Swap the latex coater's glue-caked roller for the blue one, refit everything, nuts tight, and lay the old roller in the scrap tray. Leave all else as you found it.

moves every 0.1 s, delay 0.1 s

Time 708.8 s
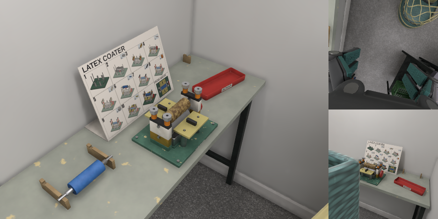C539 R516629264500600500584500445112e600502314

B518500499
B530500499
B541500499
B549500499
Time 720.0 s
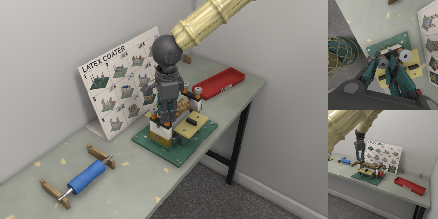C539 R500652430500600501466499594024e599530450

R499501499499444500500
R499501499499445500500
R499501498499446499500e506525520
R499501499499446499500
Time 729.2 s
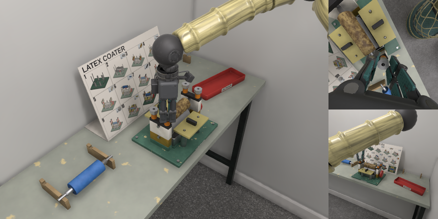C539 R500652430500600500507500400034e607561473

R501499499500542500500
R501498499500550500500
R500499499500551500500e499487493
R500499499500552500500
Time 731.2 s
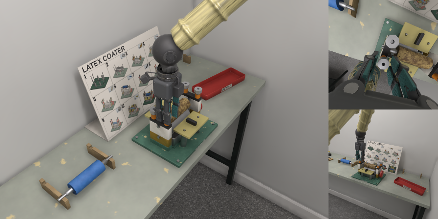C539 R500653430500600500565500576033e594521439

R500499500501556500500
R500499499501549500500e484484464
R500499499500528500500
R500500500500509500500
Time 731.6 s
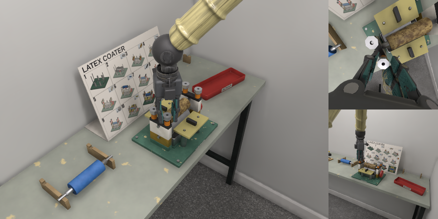C539 R500652430500600500599500511033e587512422

hold
hold
R500500498500498500466
R500500499500493500500
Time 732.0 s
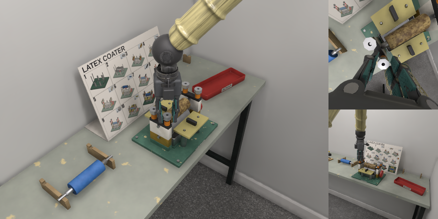C539 R500652430500600500600500508033e586512420

R500500500500474500500
R501500499500454500500
R500500499499444500500e519521543
R500500499499443499500e519526545
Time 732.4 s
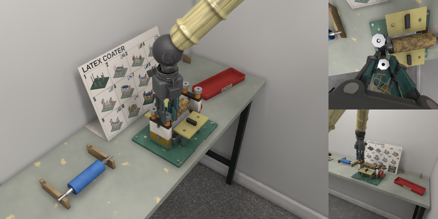C539 R500652430500600501585500552024e590514427

R500500499499443500500
R500500499499443500500e516528539
R500501499499442500500
R500501499499442500500e513529534
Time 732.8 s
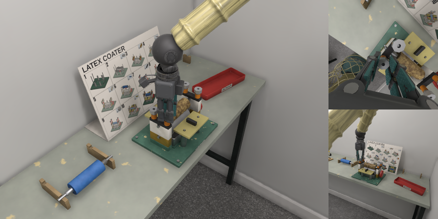C539 R500652430500600500517499599024e597525444

R500501499499443500500
R500501499499443499500e510529528
R501501499500444499500
R501501499499445500500e508526523
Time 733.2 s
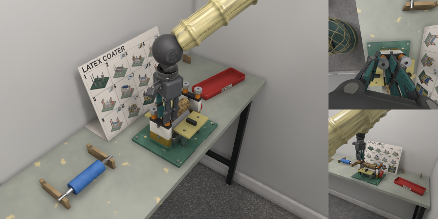C539 R500652430500600501437500578024e602536456

R501501499499445500500
R501501499499445499500e505524518
R501501499499446499500
R501501499499446499500e504522514
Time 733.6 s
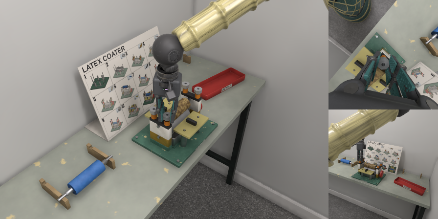C539 R500652430500600500400500507024e605546464

R501501499500445499500
R501501499500445499500e503519512
R501501499500446499500
R501501499500447499500
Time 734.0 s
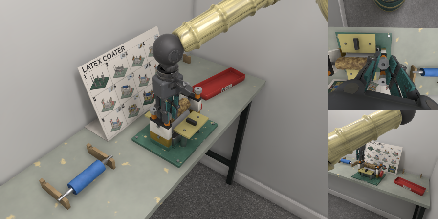C539 R500652430499600500426500433024e606554470

R501501499500448499500e501516508
R501501499500448499500
R501501499500454499500
R500501498500473499500
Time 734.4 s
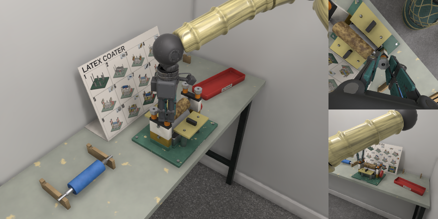C539 R500652430499600500493500400024e607560473

R501501499
hold
R500501499
R500501499500500499515
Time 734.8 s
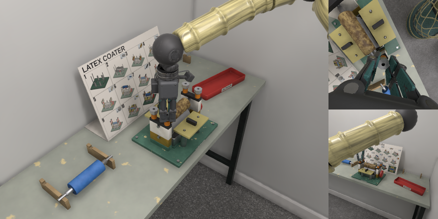C539 R500652430500600500508500400024e607561474

R500501498500502500509e499503501
R500501498500509500500e499501500
R501500499500527500500
R500499500500544500500e498489494
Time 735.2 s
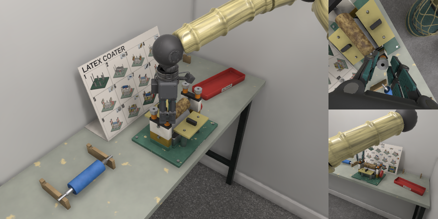C539 R500652430500600500497500400033e607562474

R500499499500551500500
R500500500500552500500e498487493
R500500500500552500500
R500499500500553500500e497485491
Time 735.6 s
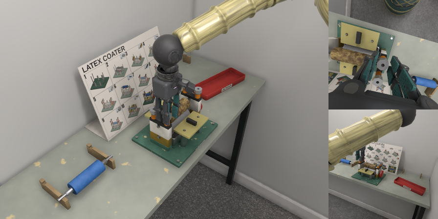C539 R500652430500600500429500429033e607556471

R500499499501554500500
R500499499501554500500e496482489
R500499499500554500500
R500499500500554500500e496482487
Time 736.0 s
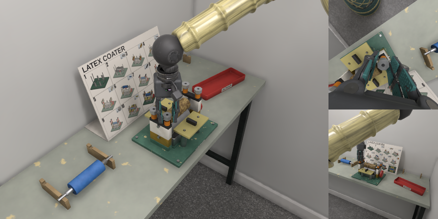C539 R500652430500600500400500502033e605549467

R500500500500554500500
R500499499500554500500
R500499499500554500500e494477481
R500499499501555500500e493478480
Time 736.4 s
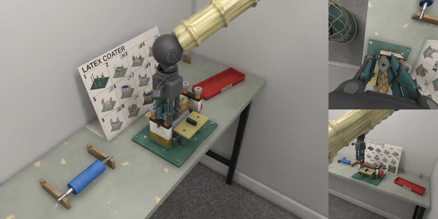C539 R500652430500600500433500574033e603540460

R500499500501556500500
R500499500500557500500
R500499499500557500500e489474472
R500499499500556500500
